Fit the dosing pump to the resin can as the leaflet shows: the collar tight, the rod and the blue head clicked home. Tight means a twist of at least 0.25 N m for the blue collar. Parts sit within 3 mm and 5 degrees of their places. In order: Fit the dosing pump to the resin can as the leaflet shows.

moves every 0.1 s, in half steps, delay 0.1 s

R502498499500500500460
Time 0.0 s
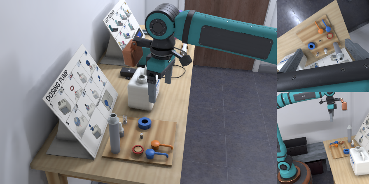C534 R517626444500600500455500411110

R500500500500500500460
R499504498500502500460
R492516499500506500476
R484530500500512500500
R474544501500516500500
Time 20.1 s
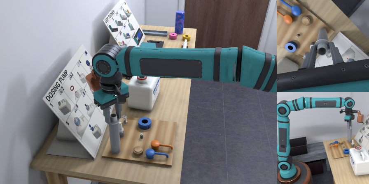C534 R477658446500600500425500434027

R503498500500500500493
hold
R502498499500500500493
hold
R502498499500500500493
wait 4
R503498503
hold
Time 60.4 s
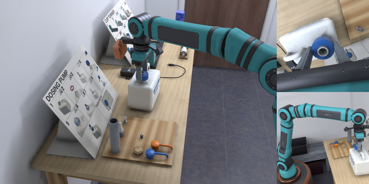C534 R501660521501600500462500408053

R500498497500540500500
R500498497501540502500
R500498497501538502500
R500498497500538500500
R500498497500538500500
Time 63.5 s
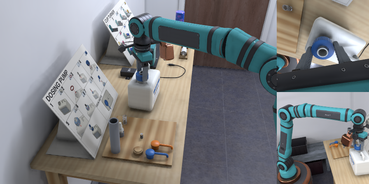C534 R501660521500600500467500595053

R502496499501592502500
R502496499501576502500
R500496497501548502500
hold
R500496497502504499500
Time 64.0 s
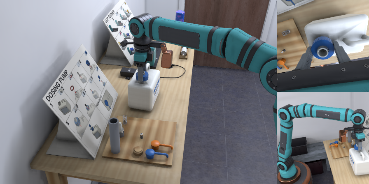C534 R501660521500600500521500598053

hold
hold
hold
R500498497500500500514
hold
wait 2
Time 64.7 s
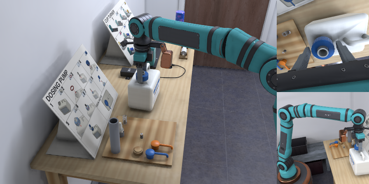C534 R501660521500600500522500598067

hold
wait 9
R502496499500486500500
R502496499500462500500
R502496499500438500500
R502498496500426500500
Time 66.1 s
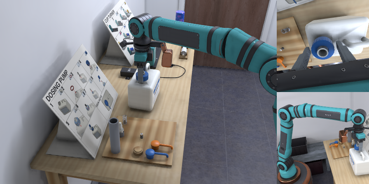C534 R501660521500600500510500600067

R502498496500422500500
R502498496500422500500
R502496499500422500500
R502496499500424500500
R502496499500424500500
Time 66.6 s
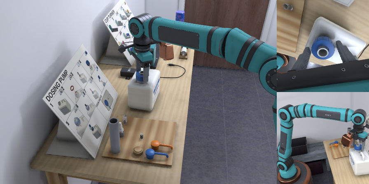C534 R501660521500600499454501589067

R500498497500424500500
R500498497501422502500
R500498497501422502500
R500496497500422500500
R502496499500424500500
